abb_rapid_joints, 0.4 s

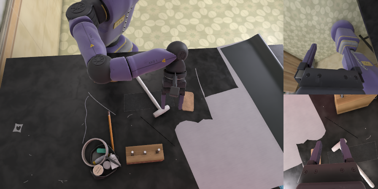R joints 115 35 -92 95 61 -105 -74, 496 -183 99, 42 -48 -77, -78 -62 -4, 45. L joints 7 127 30 103 131 -99 29, 320 260 200, 0 0 -100, 0 -100 0, 68. Torso joints 150. Camera 548 -450 728, -22 34 -92, 77 64 5
T_ROB_R: MoveAbsJ [115.2,34.6,-92.1,94.7,61.3,-104.8,-73.8], vmax, fine, tool0;
T_ROB_R: g_MoveTo 45.0;
T_ROB_L: MoveAbsJ [7.3,127.2,29.6,103.3,131.3,-98.7,28.8], vmax, fine, tool0;
T_ROB_L: g_MoveTo 68.0;
Set_torso [150.0];

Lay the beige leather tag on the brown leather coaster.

T_ROB_R: MoveAbsJ [112.0,24.3,-85.6,74.4,72.6,-102.7,-79.6], vmax, fine, tool0;
T_ROB_R: g_MoveTo 55.0;
